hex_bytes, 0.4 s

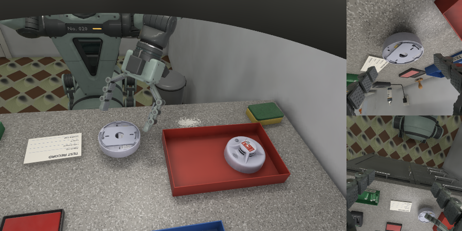R -343 289 656, 0 100 0, 98 0 18, 116. L -81 423 414, -29 80 -52, 88 0 -48, 116. Camera 1415, 6 69 72, 100 -9 0

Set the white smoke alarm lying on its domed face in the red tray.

8008008008008008000007E97FA82B8167F2807000
